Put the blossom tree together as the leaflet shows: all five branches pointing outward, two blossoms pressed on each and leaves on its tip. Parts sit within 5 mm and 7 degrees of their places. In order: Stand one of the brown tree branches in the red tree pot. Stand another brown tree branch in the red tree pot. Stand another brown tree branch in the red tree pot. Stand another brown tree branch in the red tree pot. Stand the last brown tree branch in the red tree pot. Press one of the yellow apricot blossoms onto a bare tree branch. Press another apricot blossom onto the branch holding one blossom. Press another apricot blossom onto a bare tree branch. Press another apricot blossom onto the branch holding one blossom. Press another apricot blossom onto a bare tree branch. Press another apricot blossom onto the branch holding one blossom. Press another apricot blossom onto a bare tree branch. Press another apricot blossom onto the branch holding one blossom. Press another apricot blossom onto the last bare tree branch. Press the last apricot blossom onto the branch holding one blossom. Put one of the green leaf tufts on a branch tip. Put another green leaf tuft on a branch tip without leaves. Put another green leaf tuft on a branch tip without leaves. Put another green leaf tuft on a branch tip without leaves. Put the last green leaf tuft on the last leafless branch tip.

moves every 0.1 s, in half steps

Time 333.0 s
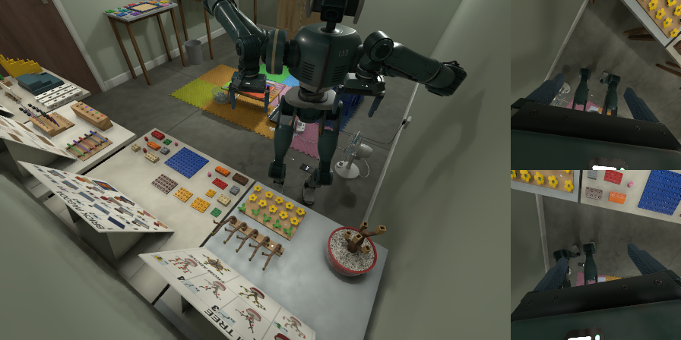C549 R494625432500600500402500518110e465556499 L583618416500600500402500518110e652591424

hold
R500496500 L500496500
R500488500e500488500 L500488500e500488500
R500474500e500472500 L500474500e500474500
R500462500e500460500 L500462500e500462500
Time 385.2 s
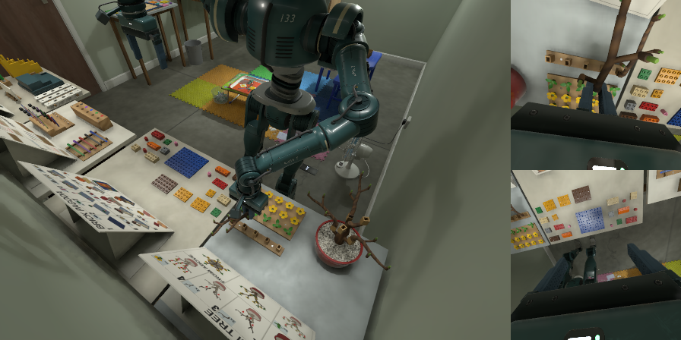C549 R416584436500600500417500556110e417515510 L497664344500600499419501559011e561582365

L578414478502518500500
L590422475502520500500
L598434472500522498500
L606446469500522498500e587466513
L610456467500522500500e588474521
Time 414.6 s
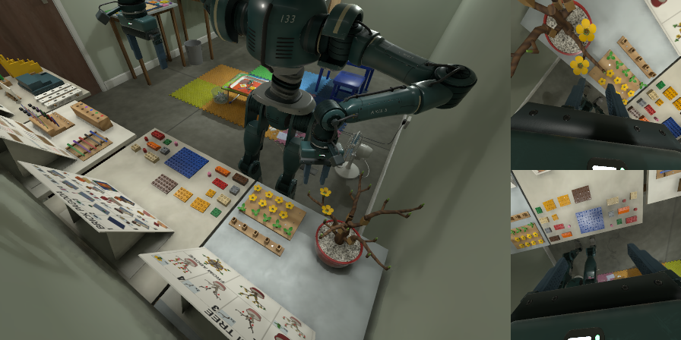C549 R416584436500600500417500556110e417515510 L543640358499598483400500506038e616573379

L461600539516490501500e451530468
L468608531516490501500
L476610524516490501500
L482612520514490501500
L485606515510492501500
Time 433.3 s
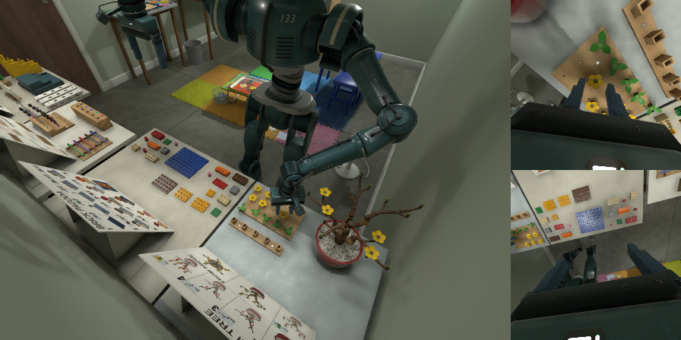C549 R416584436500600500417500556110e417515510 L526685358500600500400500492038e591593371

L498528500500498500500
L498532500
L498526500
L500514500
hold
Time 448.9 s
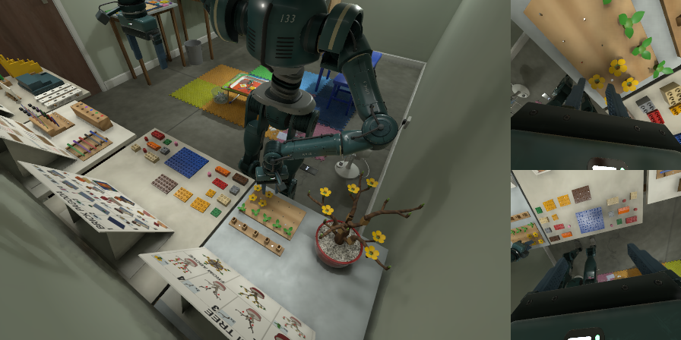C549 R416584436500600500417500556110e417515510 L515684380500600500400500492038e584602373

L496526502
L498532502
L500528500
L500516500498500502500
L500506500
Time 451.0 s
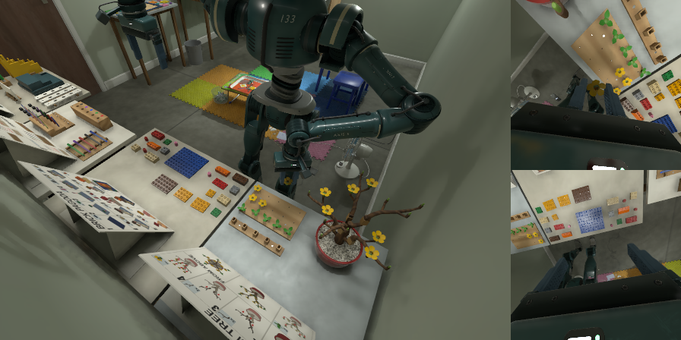C549 R416584436500600500417500556110e417515510 L530654370499600500400499496031e602586373

L569418456502506498500
L572422454500508500500
L576426452500508500500
L578428447500506498500
L580434445500506498500
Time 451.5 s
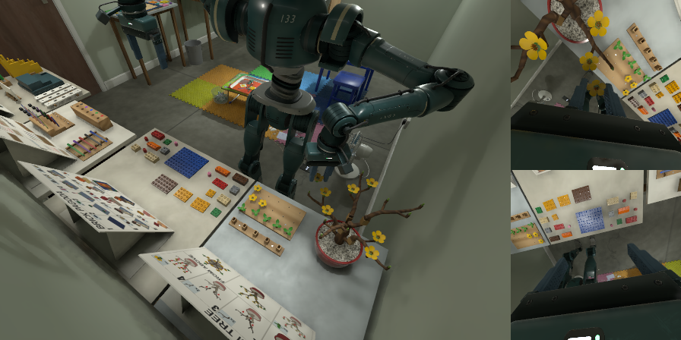C549 R416584436500600500417500556110e417515510 L549634356500600500400500502031e618574381

L584440445500506500500
L586446445500506500500
L587448441500506498500
L589452439500506498500
L589460441
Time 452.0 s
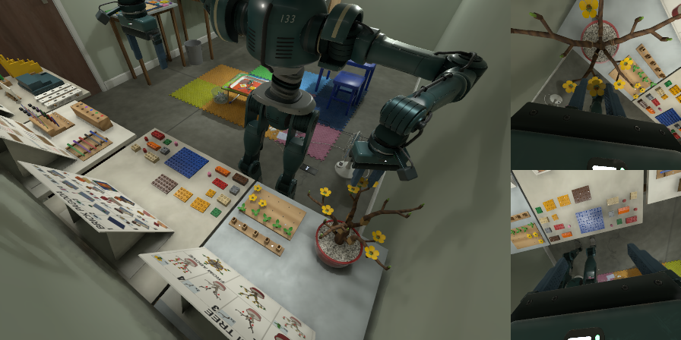C549 R416584436500600500417500556110e417515510 L572620340500600500400500507031e627569389

L584466445500502500500
L570476454
L550490468
L525502482
L507508493
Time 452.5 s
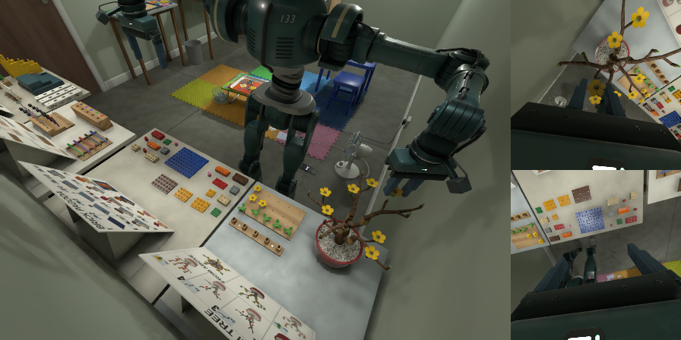C549 R416584436500600500417500556110e417515510 L586616331500600500400500508031e629568391

hold
hold
L500500500
hold
L500506502
L502514506
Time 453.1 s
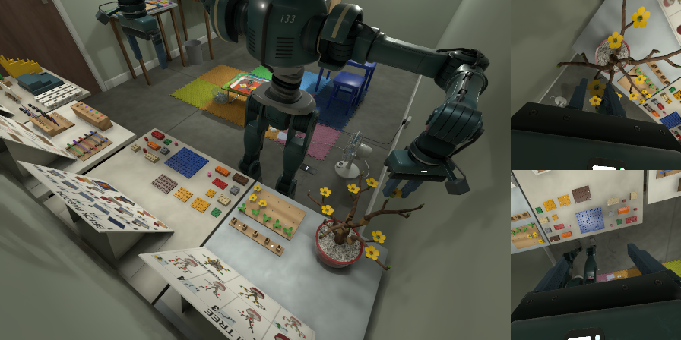C549 R416584436500600500417500556110e417515510 L586618331500600500400500508031e629568392

L502520506
L502518504
L500516502
L500514500
L500514500
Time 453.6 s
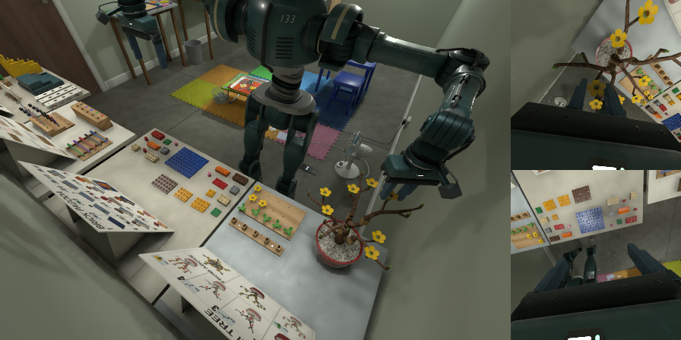C549 R416584436500600500417500556110e417515510 L586622332500600500400500508031e630568392

L500514500
L500510502
L500506500
hold
hold
L500500500
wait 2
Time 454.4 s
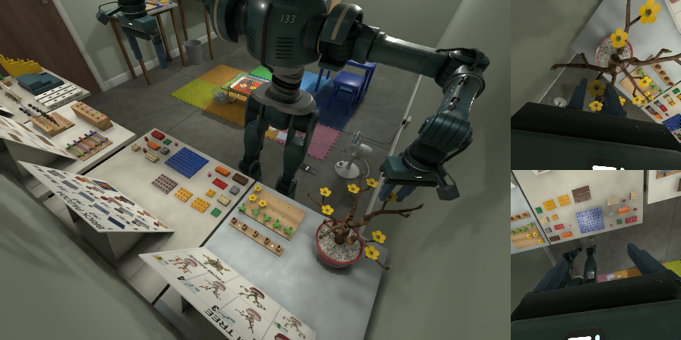C549 R416584436500600500417500556110e417515510 L586623332500600500400500508031e630568393

hold
L500502500500500500515
L500502500500500500507
hold
hold
L500494500
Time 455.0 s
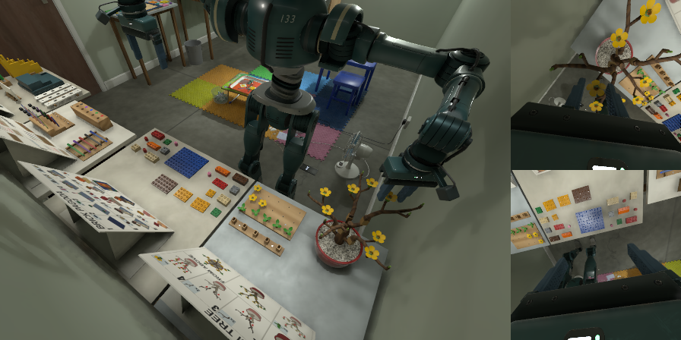C549 R416584436500600500417500556110e417515510 L586624332500600500400500508038e630568393

L502484500
L498472500
L488466505500500498500
L467468515
L436484529498500500500
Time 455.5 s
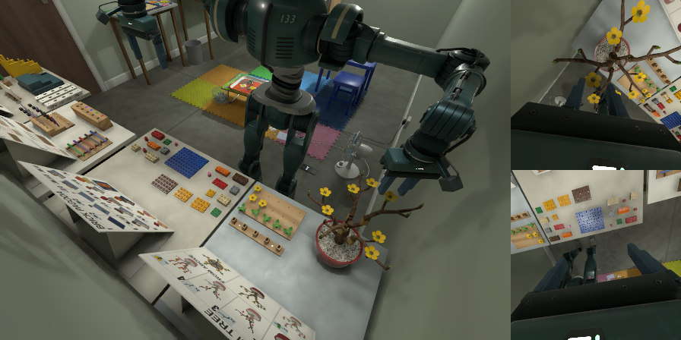C549 R416584436500600500417500556110e417515510 L583617334501600500400501508038e629568392

L411502541498498500500
L396520549496496500500
L394532549494496500500
L397546547494494500500
L401556544494492500500
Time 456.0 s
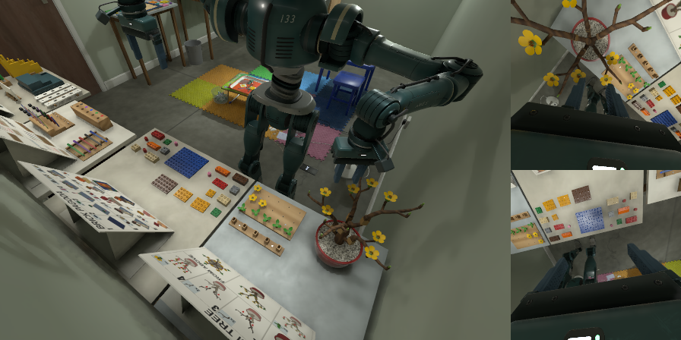C549 R416584436500600500417500556110e417515510 L557623346501600495400501504038e622572384

L403564544492492501500
L405568542490494501500e449530460
L411572539490492501500
L415576537492492501500
L419582535492492501500
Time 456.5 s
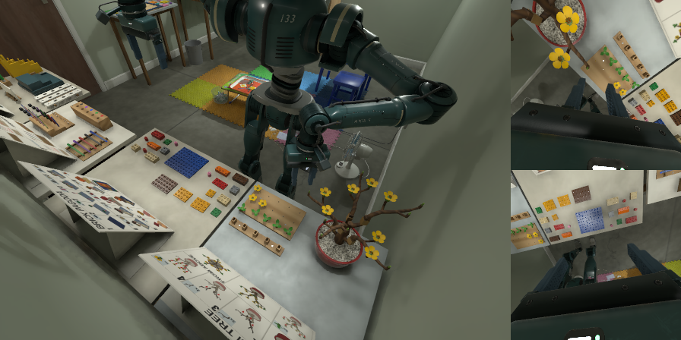C549 R416584436500600500417500556110e417515510 L533641358501599488400501497038e606582374

L422586532492492501500
L426588532492494501500
L431592534492494501500
L436598531492494501500
L444600527494496500500e432556506
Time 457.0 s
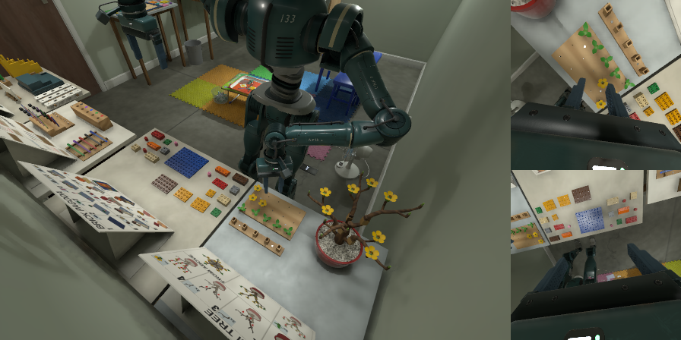C549 R416584436500600500417500556110e417515510 L514666367503598481400501491038e586598371

L457594520e447546510
L473580512e463538513
L488556505
L498532500
hold
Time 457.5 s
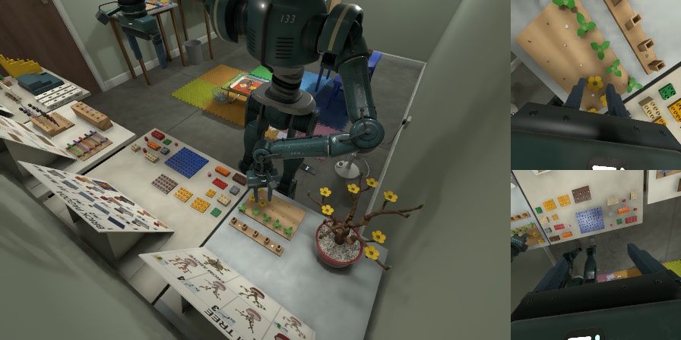C549 R416584436500600500417500556110e417515510 L507684370503598480401500490038e577607374

L500502500
hold
hold
L500504500
L498518500500498500500
L498530500
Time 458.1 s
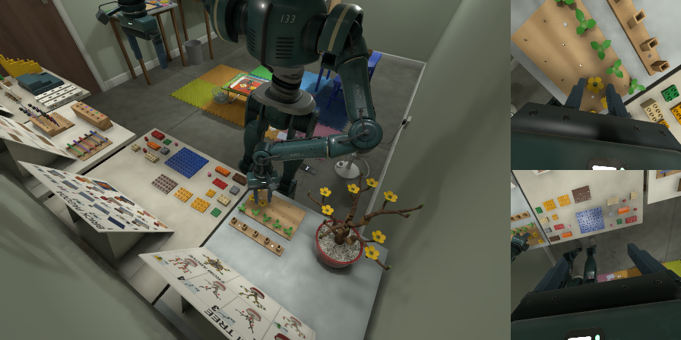C549 R416584436500600500417500556110e417515510 L507687370503598480401500489038e577608374

L498532500
L500526500
hold
L500504500
hold
hold
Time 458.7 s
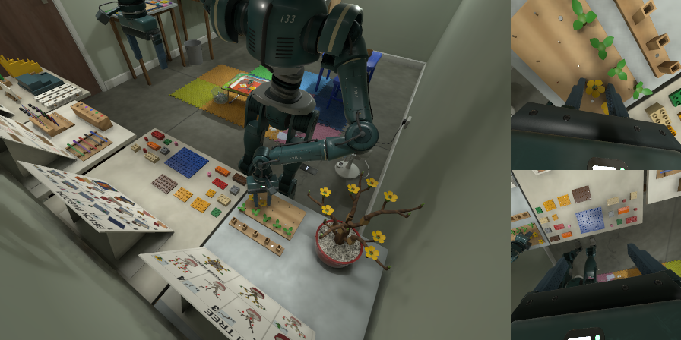C549 R416584436500600500417500556110e417515510 L507691370502598480401500489038e576610376

L500500500498500500489
hold
L500500502
hold
L500496500
L500482500
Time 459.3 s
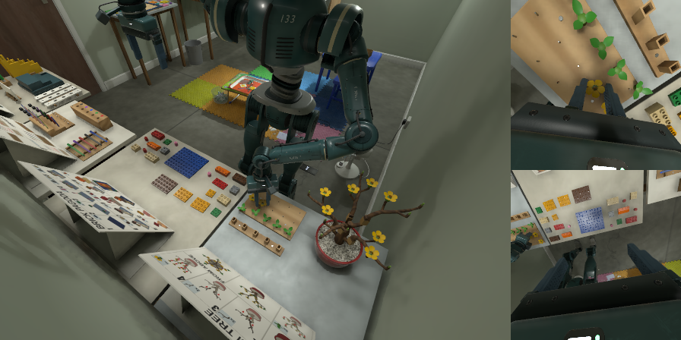C549 R416584436500600500417500556110e417515510 L507691370502598479401500489031e576610376

L502462500
L506432496
L515410491500498500500e526456480
L531398483502496500500
L544396474502492500500
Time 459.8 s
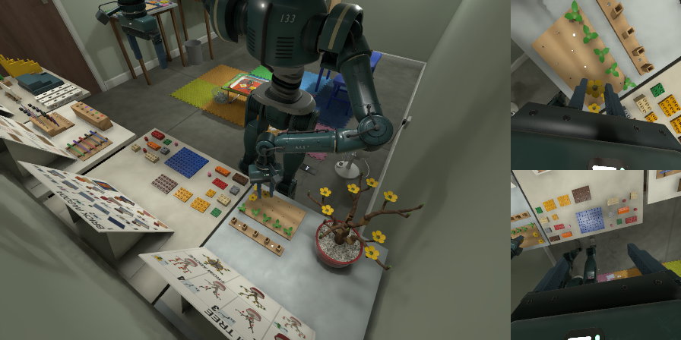C549 R416584436500600500417500556110e417515510 L510672368502598479401499488031e582601372

L556398469500490498500
L562402467500488498500
L567408462500488498500
L571414460502486500500
L577416458502484500500
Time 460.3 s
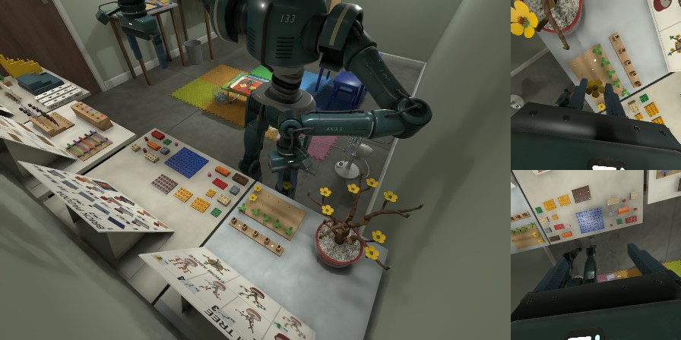C549 R416584436500600500417500556110e417515510 L527646359505598479403500477031e599588372

L581420457500484498500
L583424455500484498500
L584428453500484500500
L586434451500482500500
L592442448500482500500
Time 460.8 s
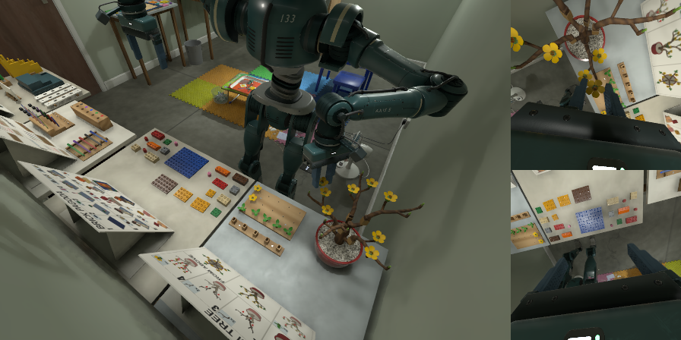C549 R416584436500600500417500556110e417515510 L549626346508598481407500463031e616576379

L594448448500484498500
L598452446500486498500
L598460446500488500500
L602468444500488500500
L602476444500490500500
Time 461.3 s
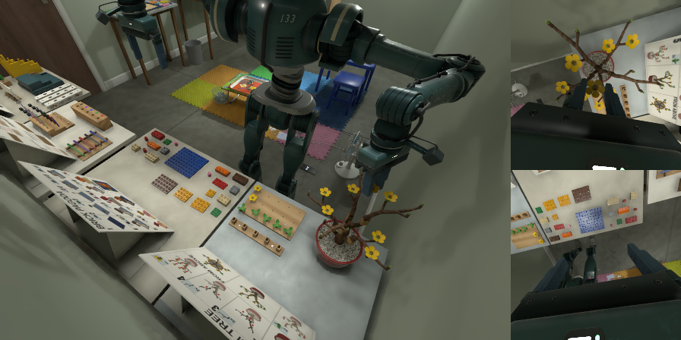C549 R416584436500600500417500556110e417515510 L574614331510598482413500451031e626569388

L596486446498492498500
L582494453498496498500
L562502467
L535510481
L513514493
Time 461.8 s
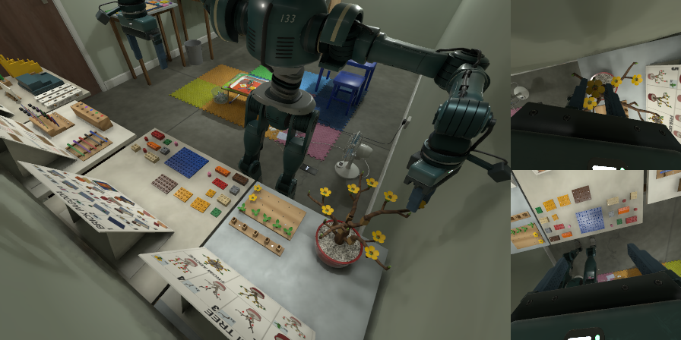C549 R416584436500600500417500556110e417515510 L593613320511598482414500448031e629568391

L502508498
hold
hold
hold
L500508500
L500518498
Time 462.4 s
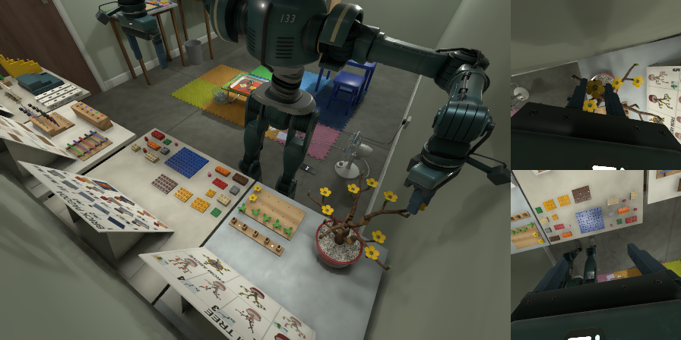C549 R416584436500600500417500556110e417515510 L593615320511598482414500448031e629568391

L500522498
L500518498
L500514500
L500514502
L500514502
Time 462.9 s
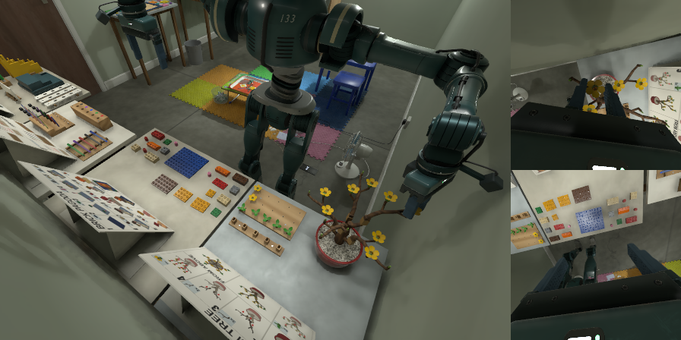C549 R416584436500600500417500556110e417515510 L593620320511598482414500448031e629568391

L500514500
L500510500
hold
hold
L500500500500500500500
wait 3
L500502498500500500515
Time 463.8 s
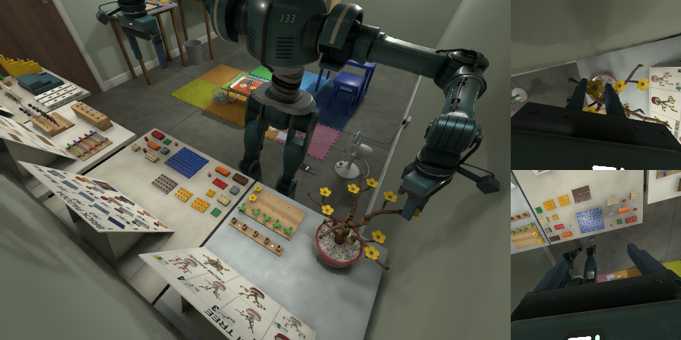C549 R416584436500600500417500556110e417515510 L593621320511598482414500448031e629568392

L500502498500500500507
L500500500
hold
L500496500
L500486500
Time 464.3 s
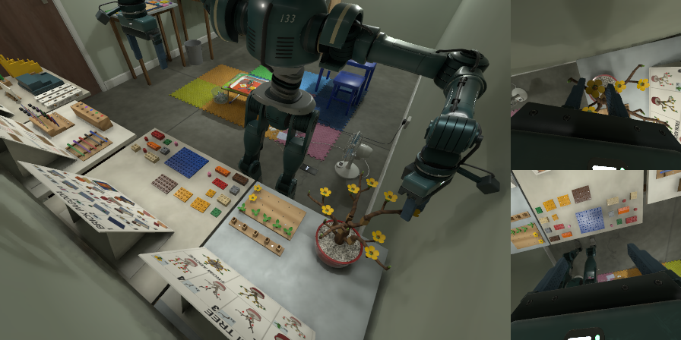C549 R416584436500600500417500556110e417515510 L593621320511598482414500448038e629568392

L496474502
L489464507
L475464514
L444478531502498500500
L418498547504498502500
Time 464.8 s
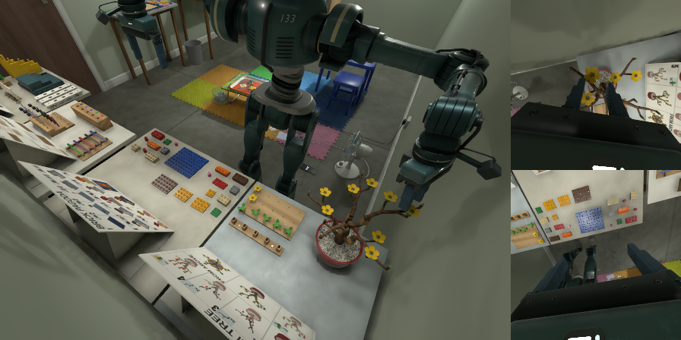C549 R416584436500600500417500556110e417515510 L587613323511598482415500448038e628568390

L402520554504496502500
L396536559504496504500
L396548559504494504500
L398552558506494503500
L400558558506494505500
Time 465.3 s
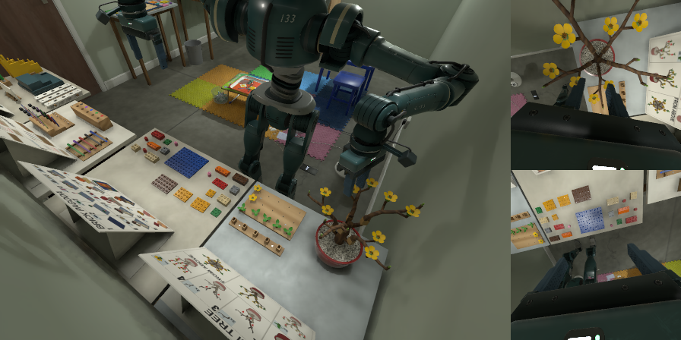C549 R416584436500600500417500556110e417515510 L561623339510599486417500444038e621574383

L402560556506492505500e451534464
L406564556506492505500e445534464
L406566552506492505500
L408572552506492505500
L408574550506492505500
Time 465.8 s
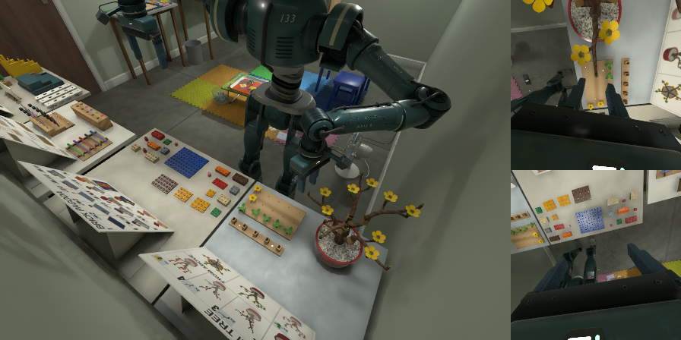C549 R416584436500600500417500556110e417515510 L536640354506600493421500438038e606585374

L412578549506494505500
L416580547506494505500
L418584547504494506500
L418586547504494506500
L421588545504496506500e430552506
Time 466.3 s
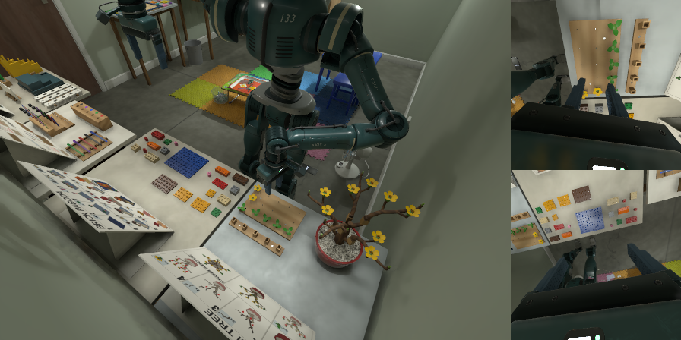C549 R416584436500600500417500556110e417515510 L513662367502600498425501434038e587601373

L425588540502496504500e431548510
L435582535e437544515
L448572530500498502500
L469552519
L487534507500500502500
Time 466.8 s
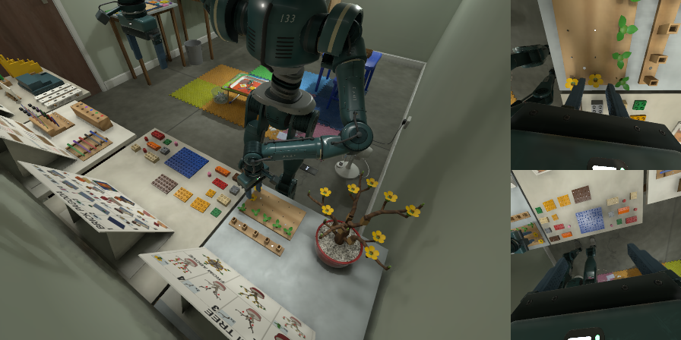C549 R416584436500600500417500556110e417515510 L498682377501600500427501432038e571612377

L496514500
hold
L500500500
hold
L500502500
L500514500500498500500
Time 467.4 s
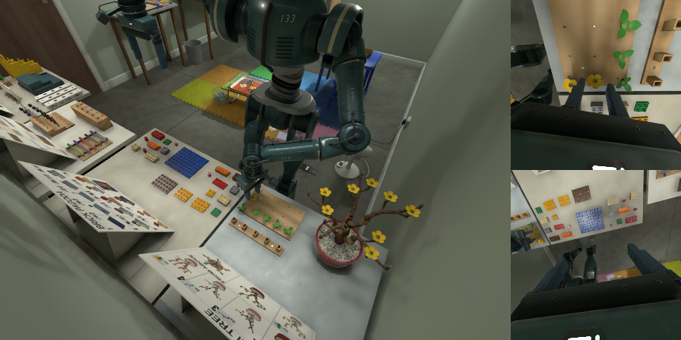C549 R416584436500600500417500556110e417515510 L497684377500600500427500432038e571613377

L500528500500496500500
L500534502
L500528500
L500516500
hold
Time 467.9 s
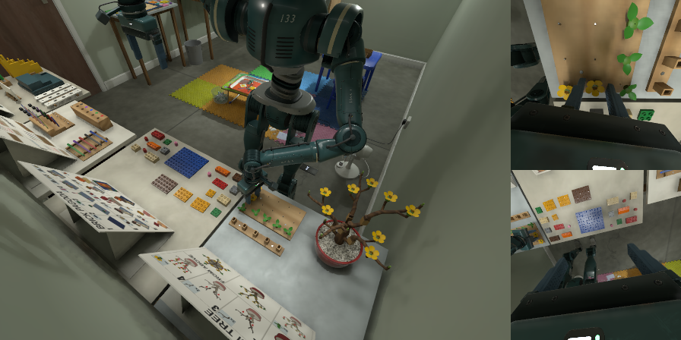C549 R416584436500600500417500556110e417515510 L497691377500600500428500431038e570615379

hold
hold
L500500500500500500489
hold
hold
hold
